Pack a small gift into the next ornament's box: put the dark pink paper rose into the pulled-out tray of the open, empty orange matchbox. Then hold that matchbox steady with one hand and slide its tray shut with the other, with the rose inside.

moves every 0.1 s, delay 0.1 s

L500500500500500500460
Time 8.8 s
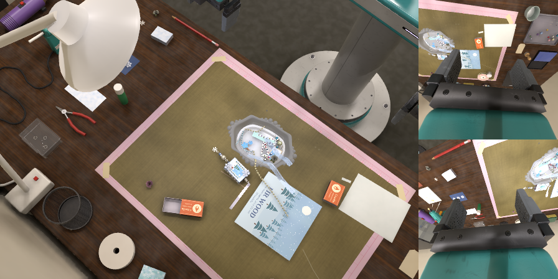C568 R503663388500600500570500428094 L600660314500600500570500428094

L492504499502496501460
L478510497504489502460
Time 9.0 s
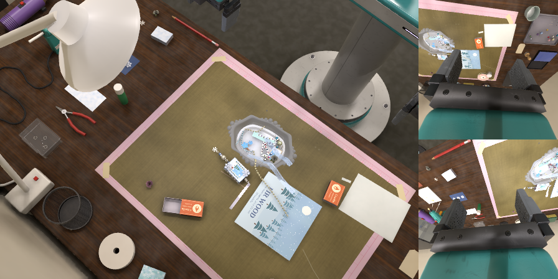C568 R503663388500600500570500428094 L600660314500600500570500429087

L464516495506482503465
L455518495508476504500
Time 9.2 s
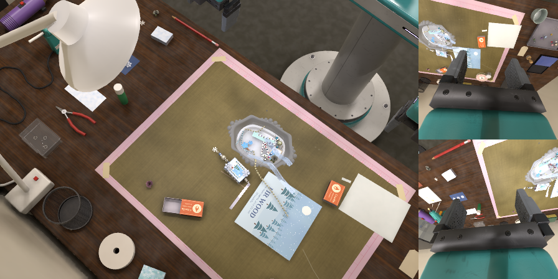C568 R503663388500600500570500428094 L593663314498600504577504437069

L450519494510472505500
L448518492510471505500
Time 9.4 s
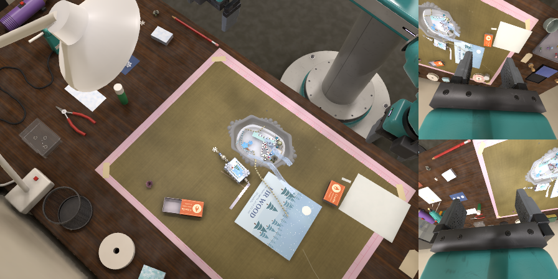C568 R503663388500600500570500428094 L583667312493599510588510453051

L448518492510471505500
L447518492510471505500
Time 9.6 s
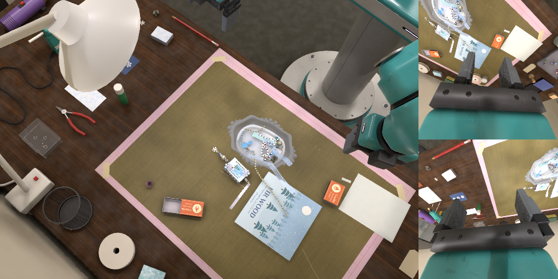C568 R503663388500600500570500428094 L572671311487598515595516474047

L448517492510471506500
L447517491510470506500
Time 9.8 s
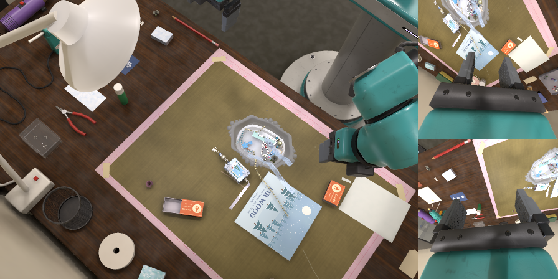C568 R503663388500600500570500428094 L561675309480596519598521497047

L447517491510471505500
L448517491510472505500
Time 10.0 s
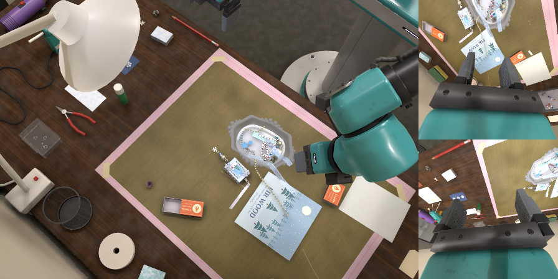C568 R503663388500600500570500428094 L549679307472594521595523520047

L448518490510471506500
L450519489510470506500
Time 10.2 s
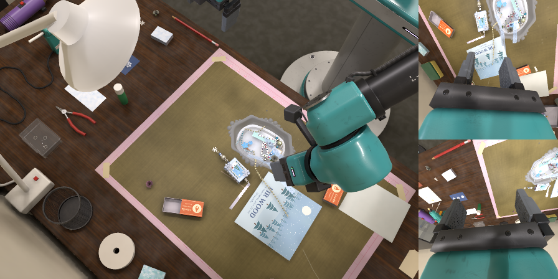C568 R503663388500600500570500428094 L538682305465591522588524542047

L451521488510470506500
L451522488510470506500
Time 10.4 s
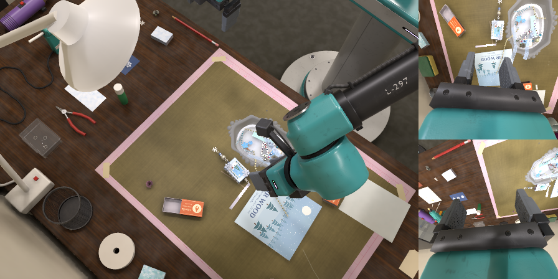C568 R503663388500600500570500428094 L530685303459589520579524557047

L452523488509471506500
L453526488509471506500
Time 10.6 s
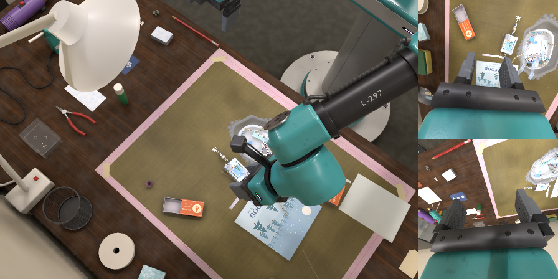C568 R503663388500600500570500428094 L520690301451586517563521574047

L456529488510471505500
L457533487510471505500
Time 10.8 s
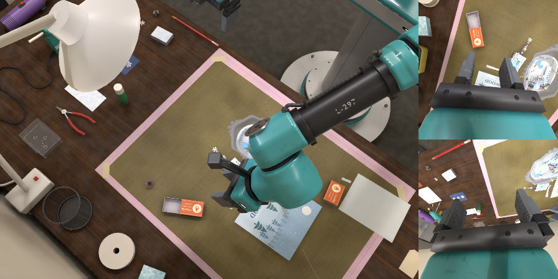C568 R503663388500600500570500428094 L507697298444582511540516590047

L462535489507478504500
L471532492503488503500
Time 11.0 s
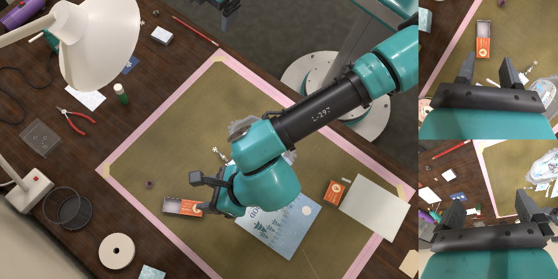C568 R503663388500600500570500428094 L500703296441580506525511596047

L480526495
L486520497
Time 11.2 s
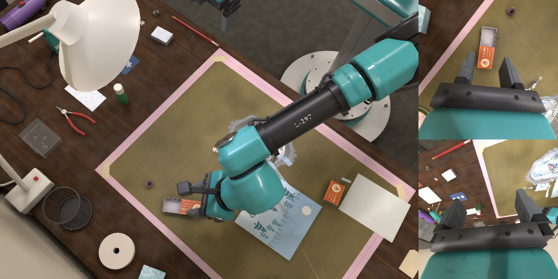C568 R503663388500600500570500428094 L492711294438579503514508599047

L492512498
L497506499
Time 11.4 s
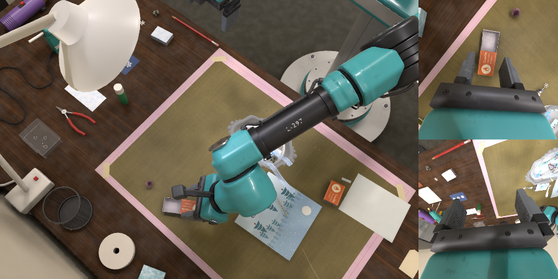C568 R503663388500600500570500428094 L490715294438579502514508599047

hold
hold
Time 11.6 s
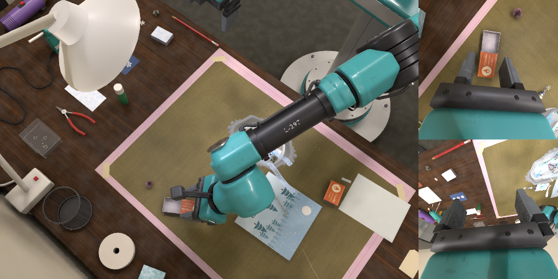C568 R503663388500600500570500428094 L490716293438579502514509599047

L500501500
L500507500
L500512501
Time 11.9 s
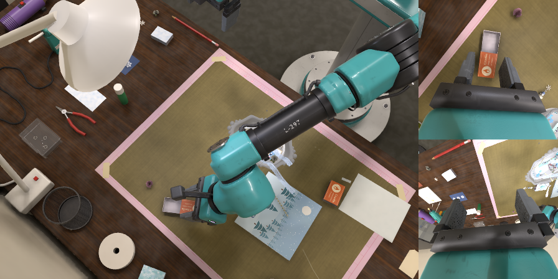C568 R503663388500600500570500428094 L489716293438579502514509599047

L500513501
L500508500
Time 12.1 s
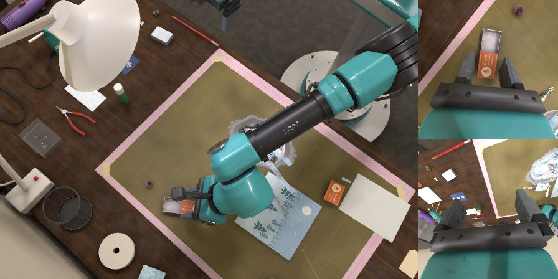C568 R503663388500600500570500428094 L490719294438579502514509599047

hold
hold
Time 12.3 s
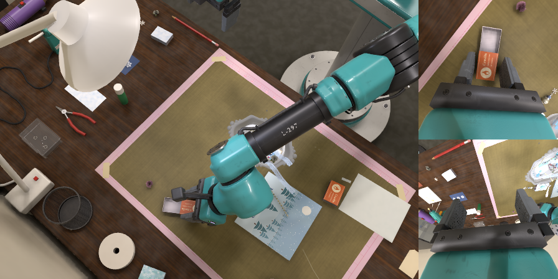C568 R503663388500600500570500428094 L489721294438579502514509599047

hold
L500500500500500500485
hold
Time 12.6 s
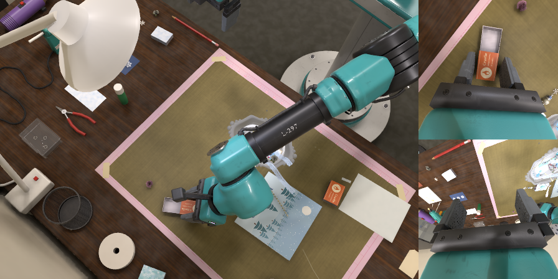C568 R503663388500600500570500428094 L490721294438579502514509599047

hold
hold
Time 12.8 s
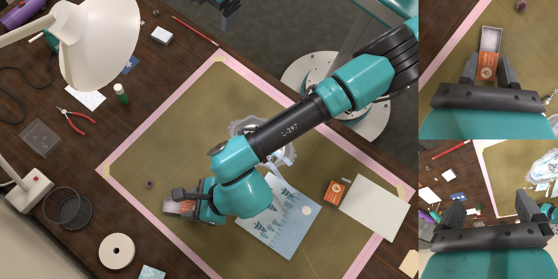C568 R503663388500600500570500428094 L490721294438579502514509599036

L500500500500500500494
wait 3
L500499505500502500500
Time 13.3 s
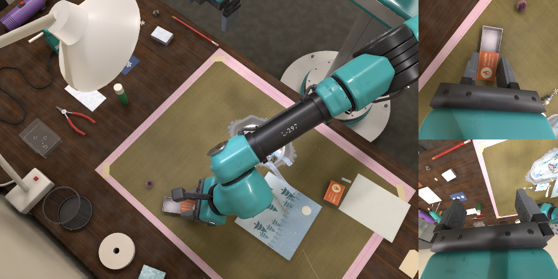C568 R503663388500600500570500428094 L490721294438579502514509599035

L502498511500504500500
L504498519500506500500
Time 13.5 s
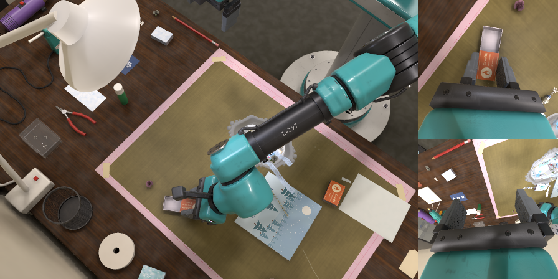C568 R503663388500600500570500428094 L490721294438578503515509598035

L506499525500509500500
L507499530500511500500
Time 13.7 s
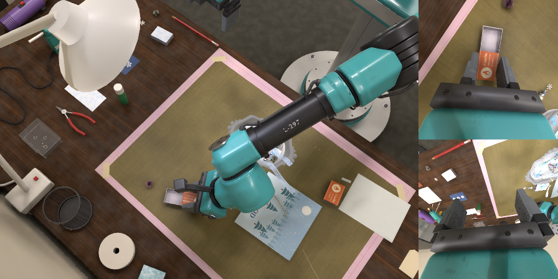C568 R503663388500600500570500428094 L490720298438578505519509598035

L507500528501510500500
L505501522501508499500
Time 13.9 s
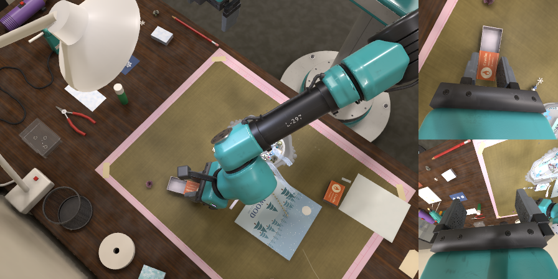C568 R503663388500600500570500428094 L492720306439578511529509595035

L503503515500506499500
hold
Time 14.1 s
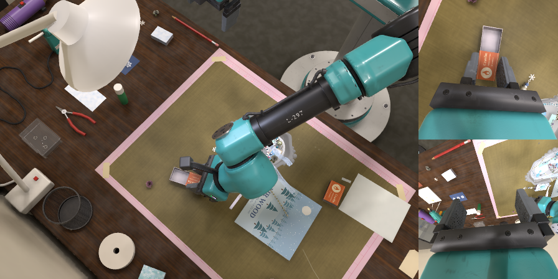C568 R503663388500600500570500428094 L493721310440579514533509594035

hold
L500500500
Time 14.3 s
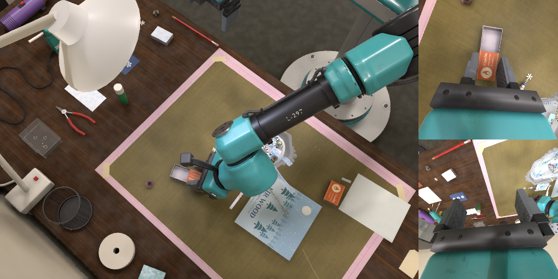C568 R503663388500600500570500428094 L493721311440579515536509593035

hold
R499501498500500500460 L500500500500500500514
R493508486498500502460 L500500500500500500511
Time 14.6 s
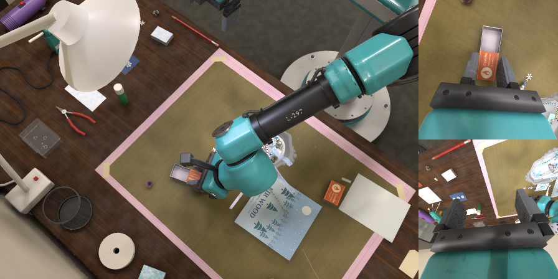C568 R503663388500600500570500428094 L493721312440579515535509593035

R487516472496499504460
R480522459493498506460 L500499500
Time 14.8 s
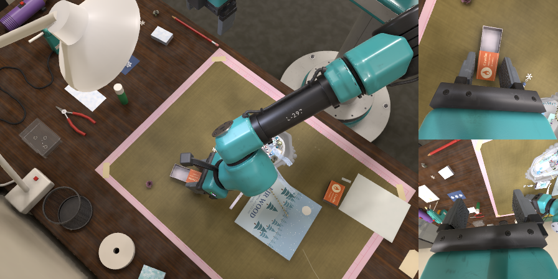C568 R501666384498600498570500428080 L493721312440579515536509593046

R476525450491498508460 L500496500
R473527444490499509464 L500491500
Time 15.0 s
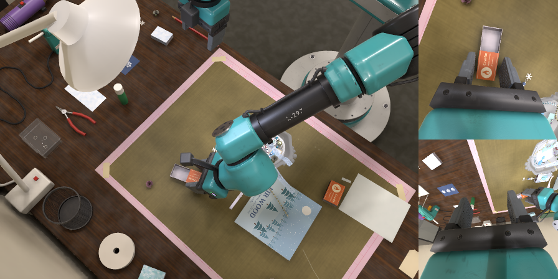C568 R496670375494600493571499430062 L493720312440579515535509593046

R473526443490499509500 L501486500
R473525443490498510500 L505483499501500499500
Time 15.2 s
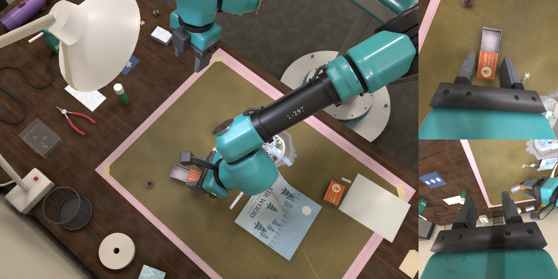C568 R491676362487598486572499430044 L493718312440579515535509593046

R473524443490498510500 L510481499501500498500
R473525443489498509500 L518479498501500496500
